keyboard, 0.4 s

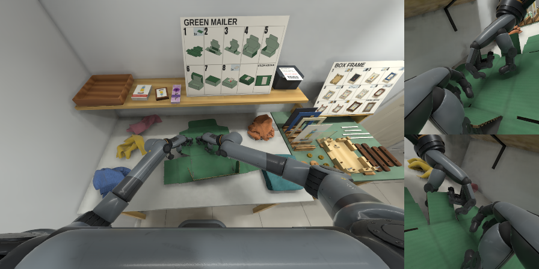R 2 689 428, -35 94 0, -67 -25 70, 18, tips 17 23 107, 26 70 109, 6 44 75, -13 40 66. L -88 691 419, 34 94 5, -55 25 -79, 18, tips 17 -22 108, 26 -69 109, 6 -44 75, -13 -40 67. Base. Head 0 53. Camera 715, 0 80 60, 100 0 0

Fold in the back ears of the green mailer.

R> d35 r10 s22 k1 e8 l10 z10 thumb 0 -8 1 index 1 8 0 L> x2
